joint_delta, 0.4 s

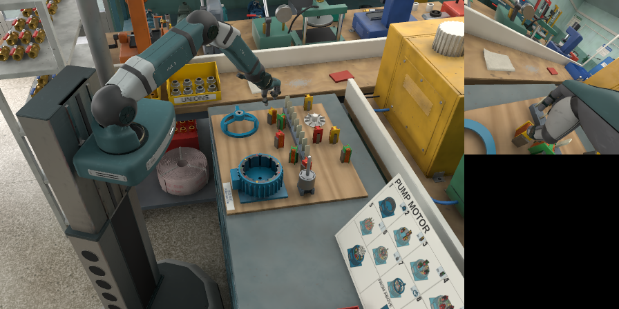R joints -64 68 75 -4 5, 353 633 121, -2 8 -100, 50 86 5, 22, tips 15 21 124, 15 72 126, 6 44 75. Torso joints 859. Base. Camera 603 -747 1113, -22 70 -68, 96 26 -4

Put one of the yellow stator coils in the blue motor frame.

R518514492515591501t500501501i500500500m500499500 B500500500
